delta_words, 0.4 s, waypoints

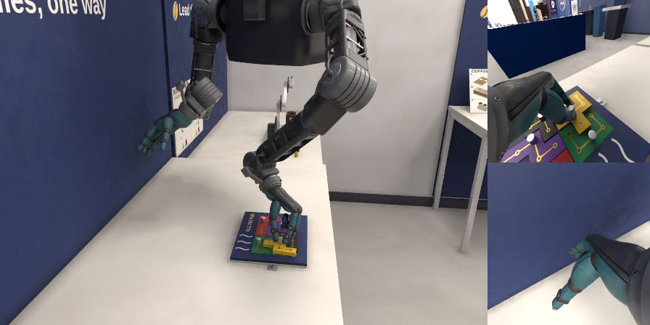R -268 352 1101, -40 67 -63, -69 24 69, 96, tips 15 -12 123, 21 106 124, 4 106 125, -13 107 122. L 98 551 927, -16 90 -42, -89 5 46, 2, tips 16 -33 125, 16 -57 126, 7 -44 68, -10 -42 60. Base. Camera 589, 0 34 94, 100 1 0

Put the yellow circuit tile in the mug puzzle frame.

R right 0 L right 1 down 6 tipaway 0 close 2t499492497i502511497m500500496r500499497 B500500500
